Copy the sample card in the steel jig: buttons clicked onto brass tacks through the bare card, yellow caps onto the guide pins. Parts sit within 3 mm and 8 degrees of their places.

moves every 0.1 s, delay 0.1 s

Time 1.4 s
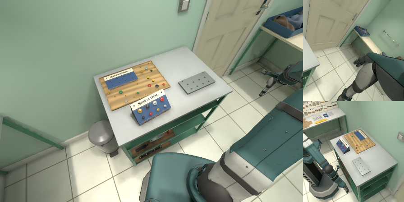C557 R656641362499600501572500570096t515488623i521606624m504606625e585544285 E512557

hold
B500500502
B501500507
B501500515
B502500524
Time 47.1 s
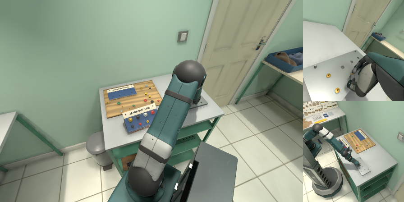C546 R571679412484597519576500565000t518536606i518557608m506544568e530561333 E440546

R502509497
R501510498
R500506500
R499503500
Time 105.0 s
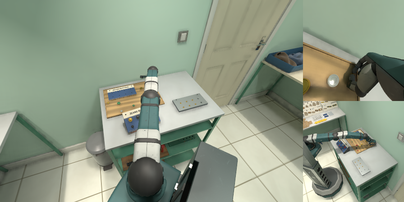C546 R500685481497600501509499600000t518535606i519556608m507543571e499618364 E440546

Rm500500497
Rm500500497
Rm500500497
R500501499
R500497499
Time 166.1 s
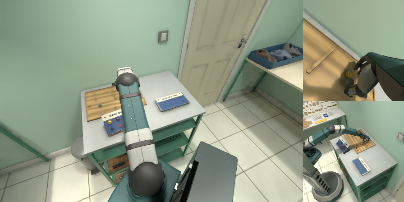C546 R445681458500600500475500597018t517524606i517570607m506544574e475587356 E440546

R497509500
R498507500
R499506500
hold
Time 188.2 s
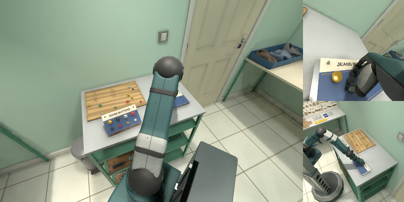C546 R534682423493600503537500593010t518529606i518563607m506545563e514561341 E440546

Rt500504499i501495498
R500500501t500501499i500498499
Rt500499500i500501500
R500500500t500496501i500503500
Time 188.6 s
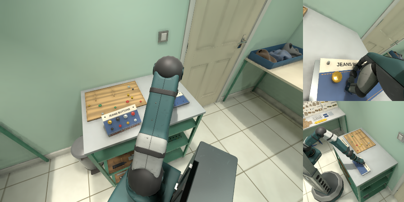C546 R534682423493600502537500593011t518529606i518564608m506545563e514561341 E440546

Rt499495500i499504499
hold
Ri500502500
hold
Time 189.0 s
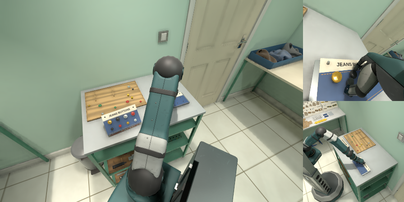C546 R534682423493600502537500593018t517524606i517568607m506545563e514561341 E440546

Rm500499504
Ri500501500m500499506
R500499500
R500496500m500500506
R500493500m500499505
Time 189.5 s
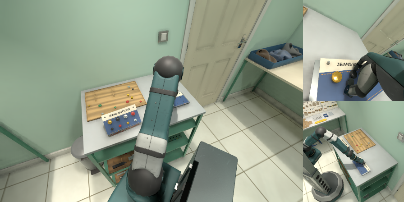C546 R534682423493600502537500593018t517524606i517569607m506544568e514561340 E440546

R497488502m500499505
R492484504500499500500m500500503
R483483510500496500500
R474487514500494500500
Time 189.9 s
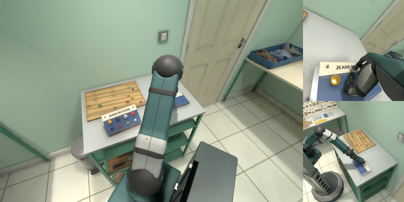C546 R532677424493600503536500593017t517524606i517569607m506543574e512558338 E440546

R464492520500492500500
R457496523499491500500
R453498525500489499500
R451500526500489499500
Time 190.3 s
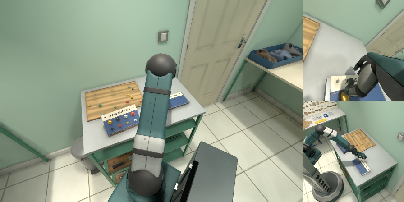C546 R517674432493600501525501597018t517524606i517569607m506544574e505560342 E440546

R450500527500488499500
R449501527500488498500
R448500526500489498500
R448499526500489499500
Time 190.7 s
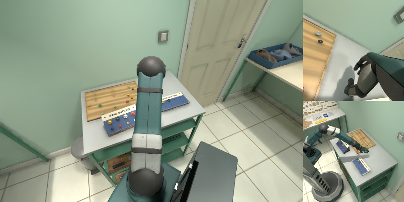C546 R497674443496600500508501600018t517524606i517569607m506544574e497566347 E440546

R449499526501489499500
R450500526501490498500
R451501526501490499500
R452501526501491499500
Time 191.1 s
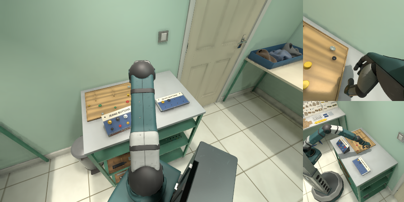C546 R477673454499600499493501600018t517524606i517569607m506544574e489575353 E440546

R456502523501493499500
R461505520500494500500
R469509516500496500500
R478513512501497500500
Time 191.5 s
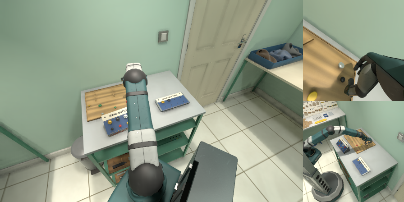C546 R460675464500600499483501599018t517524606i517569607m506544574e482587358 E440546

R487514507
R493513503
R497508501
hold
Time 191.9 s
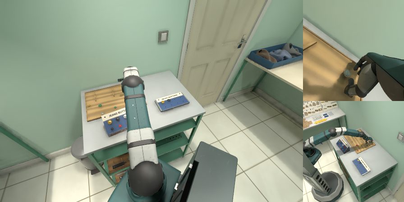C546 R456680466500600499481501598018t517524606i517569607m506544574e480593359 E440546

R500500500500500500500
hold
hold
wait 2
R496503500500499500500
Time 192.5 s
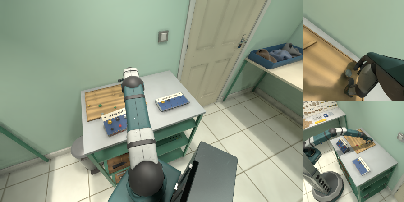C546 R456681466500600499481500598018t517524606i517569607m506544574e480593359 E440546

R492507501
R492509501501499500500
R496508501
R499506500
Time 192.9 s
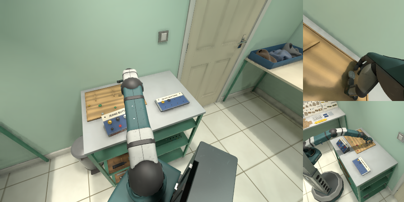C546 R453684467500600500480500598018t517524606i517569607m506544574e479596360 E440546

R499504500
hold
R500500500
hold
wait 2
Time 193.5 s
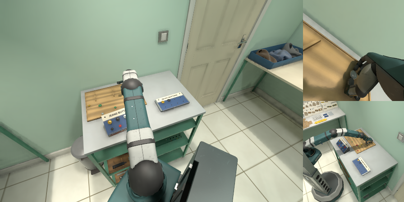C546 R453685467500600500480500598018t517524606i517569607m506544574e479597360 E440546

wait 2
Rt501505500i500496500
hold
Ri500496501
Ri500496501
Rt499498500i500499500
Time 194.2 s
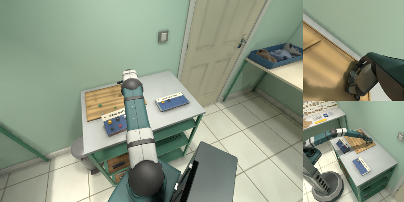C546 R453685467500600500480500598011t518528606i517566608m506544574e479597360 E440546

Rm500500499
Rm500500498
Rt500501499i500498499
Rm500500498
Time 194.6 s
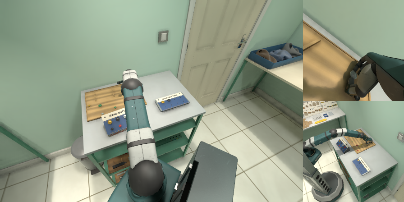C546 R453685467500600500480500598013t517526606i517565608m506544572e479597360 E440546

hold
Rt500501500i500499500
R500499500t500502500i500498500m500500499
R500496500m500500498
R501491500
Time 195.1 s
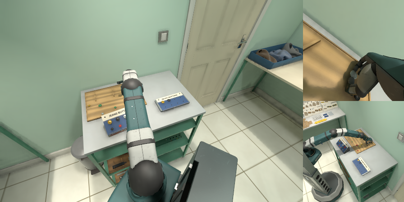C546 R453685467500600500480500598011t517528606i518564608m507544571e479597360 E440546

R502484499i501497499m500500498
R508479496500501500500
R516476493499502500500
R527478489499504500500
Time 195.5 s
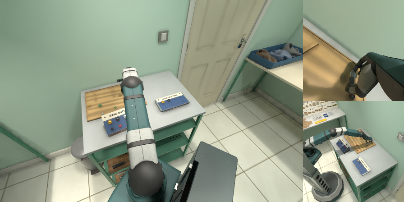C546 R455678466500600501481499598011t517528606i518564608m507544569e481589358 E440546

R537485484500505500500
R546492481500506500500
R550497479499507500500
R552499479499508500500
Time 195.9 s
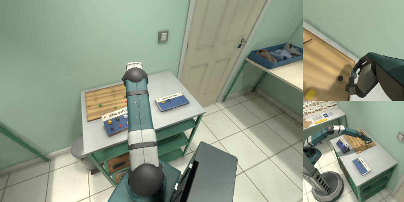C546 R471672459500600501489499599011t517528606i518564608m507544569e488576353 E440546

R553501479500508500500
R554500479500508500500
R554500478499508500500
R553500478499509500500
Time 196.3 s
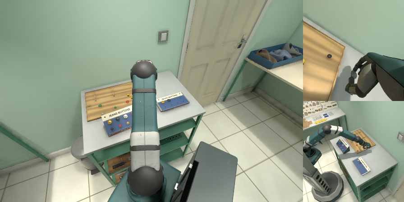C546 R492672450500600501500499600011t517528606i518564608m507544569e497568349 E440546

R553500478499509500500
R553499478500509500500
R553499478500509500500
R553500477500509500500
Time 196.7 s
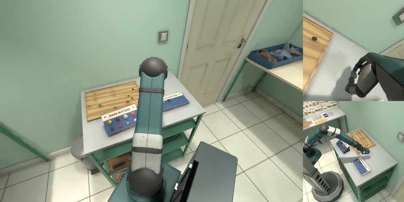C546 R513672441499600501514499599011t517528606i518564608m507544569e505563344 E440546

R552500478499509500500
R550501479499509500500
R546502481500508500500
R539506484500507500500
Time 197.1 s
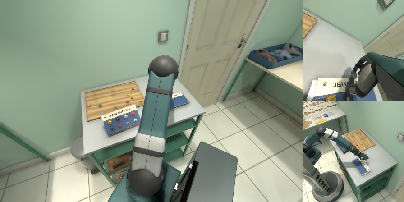C546 R533672433499600500526500596011t517528606i518564608m507544569e513560340 E440546

R531509487500506500500
R522512491500504500500
R513513495
R507510497
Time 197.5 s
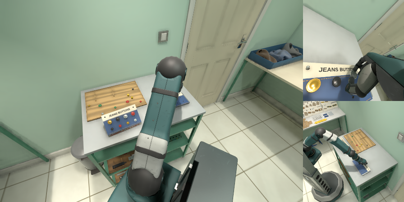C546 R544676428499600500534500594011t517528606i518564608m507544569e517562340 E440546

R503505499500500500500
hold
R500500500500500500500
hold
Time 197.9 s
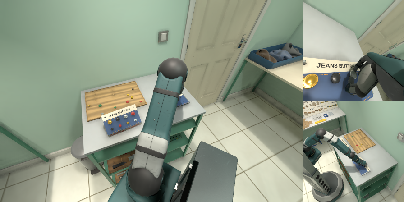C546 R545678428500600500534500594011t517528606i518564608m507544569e518563341 E440546

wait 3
R501502500
R502504501
R501504501
R501502500
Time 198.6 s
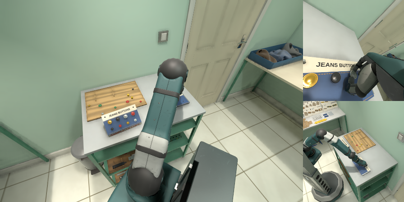C546 R545680428500600500534500594011t517528606i518564608m507544569e518564341 E440546

R500501500
hold
hold
hold
Rt501501500
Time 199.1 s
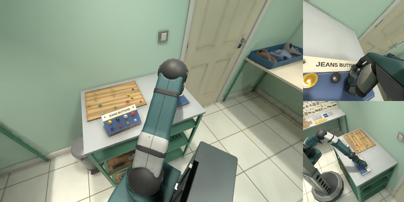C546 R545680428500600500534500594011t517528606i518564608m507544569e518564342 E440546

hold
hold
hold
hold
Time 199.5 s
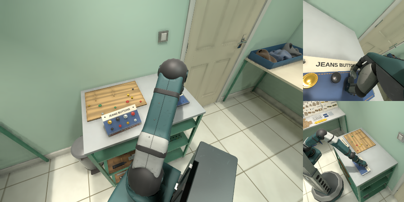C546 R545680428500600500534500594011t518528607i518564608m507544569e518564342 E440546

R501501500
R501502500
R500502500
R500502500
R500502499
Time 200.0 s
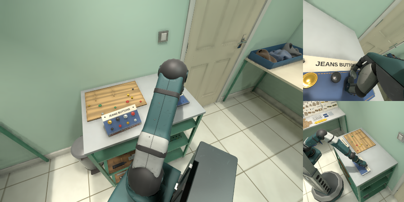C546 R546681428500600500534500594011t518528607i518564608m507544569e519565342 E440546

R500502500
R500501500
hold
hold
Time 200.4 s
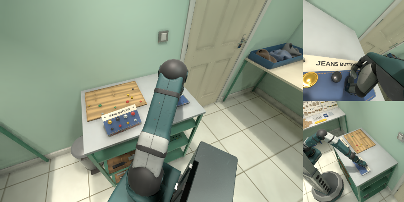C546 R546681428500600500534500594011t518528607i518564608m507544569e519565342 E440546

hold
hold
R500502500t500504498i500496498m500500499
R500503500t500506497i501493497m500500498
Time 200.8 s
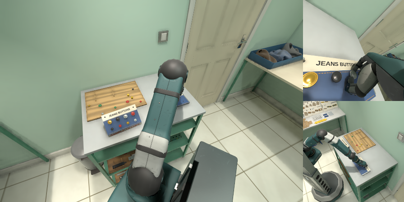C546 R546682428500600500534500594011t518528607i518564608m507544569e519565342 E440546

R500503500t500507497m500500497
R500503500i501492497m500500497
R500504500m500500497
R500504500
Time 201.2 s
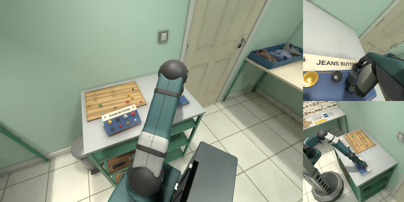C546 R546682428500600501534500594009t518529606i518563607m507544565e519565343 E440546

Ri501493498m500501498
hold
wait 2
R500502500
R501501500
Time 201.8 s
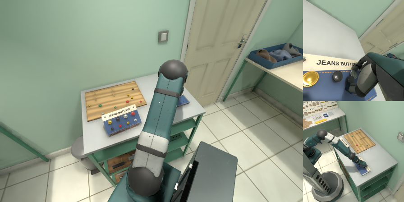C546 R546682428500600501534499594010t518529606i518563607m507545563e519565343 E440546

R501500500
Rt500505498i501495498
R500500500t500502499i500498499
Rt500499500i500501500
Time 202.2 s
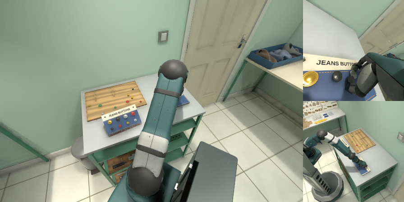C546 R546682428500600500534500594010t518529606i518564608m507545563e519565343 E440546

Rt500496500i500503500
Rt499494501i499504499
hold
Rt500498500i500502500
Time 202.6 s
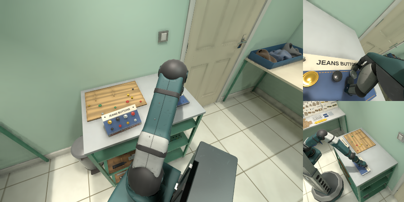C546 R546682428500600500534500594017t517524607i517568607m507545563e519565342 E440546

Rt500500499i500501500m500500501
hold
Ri500501500m500499504
R500499500m500500506
R500496500m500500506
R499492500m500500506
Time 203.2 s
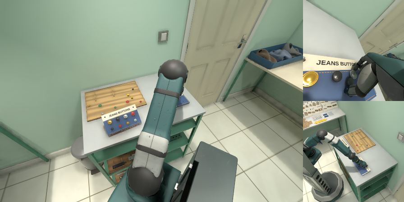C546 R546681428500600500534500594017t518524606i517569607m507544569e519565342 E440546

R496487500m500499505
R491484499500499500500i500501500
R481483499500497500500
R470487498499495500500
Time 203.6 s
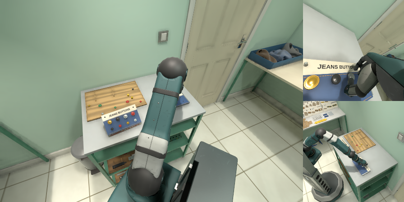C546 R542676427500600500532500595017t517524606i517570607m507543574e516561340 E440546

R461491498499493500500
R453496497500492500500
R448499497500491500500
R445500497500490500500
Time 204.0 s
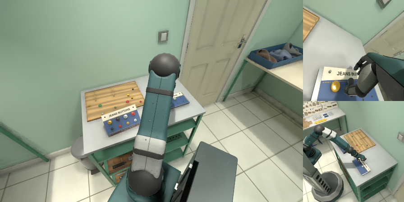C546 R524673426500600500521500598017t517524606i517570607m507543574e509557338 E440546

R444500497500490500500
R443500497500490500500
R443500497500489500500
R443500497500489500500
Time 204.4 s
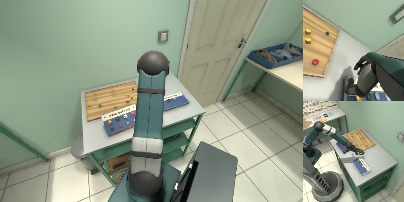C546 R502673425500600500506500600017t517524606i517570607m507543574e500555337 E440546

R443500497499490501500
R442500497499490501500
R443500496500489500500
R445501496500489500500
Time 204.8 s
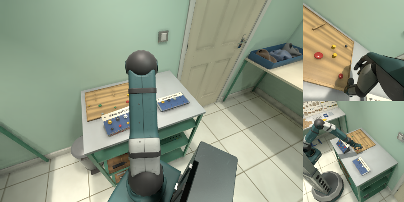C546 R479673424500600500491500600017t517524606i517570607m507543574e491555337 E440546

R451503496500491500500
R456506497500492501500
R465510498500494501500
R474513499500496501500
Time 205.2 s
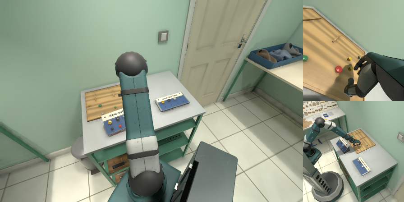C546 R462676423500600500480500598017t517524606i517570607m507543574e483557338 E440546

R484514499500497500500
R492513499
R496508499
hold
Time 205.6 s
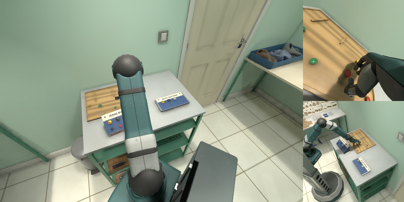C546 R458681423500600499477501597017t517524606i517570607m507543574e481560341 E440546

hold
R500500500
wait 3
R497504500
R493508500501499500500
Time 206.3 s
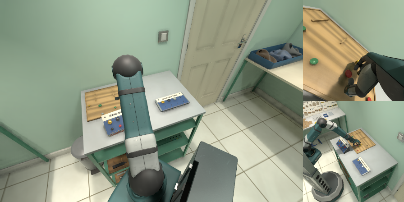C546 R457681423500600499477500597017t517524606i517570607m507543574e481561341 E440546

R494509501
R497507501
R499505500500500500500
R499504500
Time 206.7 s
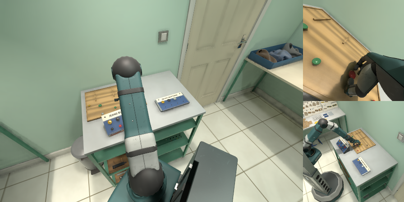C546 R456684423500600500476500597017t517524606i517570607m507543574e480563343 E440546

hold
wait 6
Rt500505500i500495500
hold
hold
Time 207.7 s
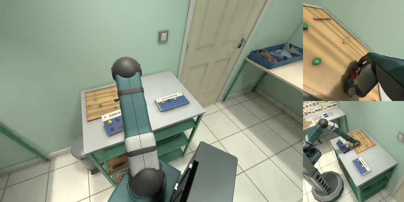C546 R455685423500600500476500597014t517526606i517568607m507543574e479563343 E440546

Ri500495500
Rt499497500i500499500
Rm500500499
Rt500498500m500500498
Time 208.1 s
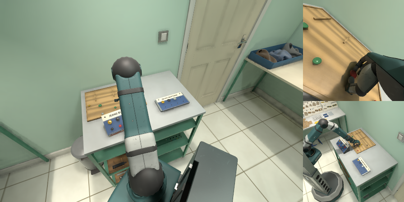C546 R455685423500600500476500597012t517527606i517565608m507543574e479563343 E440546

Rt500501500i500499500
hold
Rt501504500i501496500m500500502
Rt501500500i500499500
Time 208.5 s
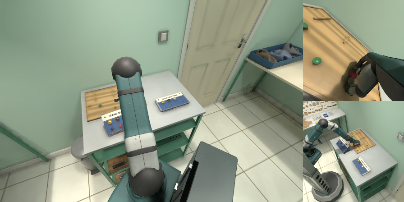C546 R455685423500600500476500597012t517527606i518565608m507543572e479563343 E440546

R500499500t500502499i500499499m500500501
R500497499i500499499m500500498
R501491499t500503499i501498499m500500497
R502484500m500500497
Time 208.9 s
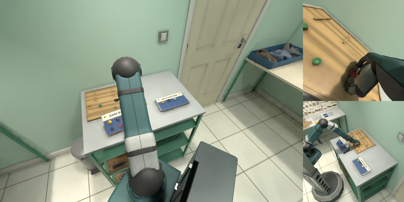C546 R455684423500600500476500597011t517528606i518564608m507543573e480562342 E440546

R508478501500502500500i500497499m500500497
R518476502500504500500
R530479503500506500500m500500498
R542486503499508500500
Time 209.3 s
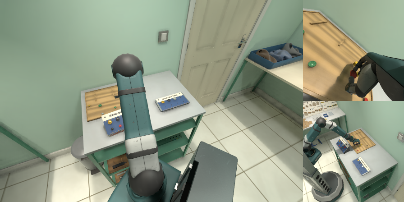C546 R460675423499600500479499598010t518529606i518564608m507543569e484556338 E440546

R550493504500510500500
R555498505500510500500
R557500506500511500500
R559500507500511500500
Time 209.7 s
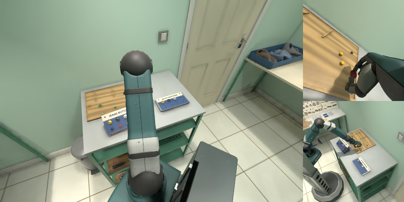C546 R480673425499600500493500600010t518529606i518564608m507543568e492555337 E440546

R559500506500511499500
R559500505500510499500
R559500505500511500500
R560499505500511500500
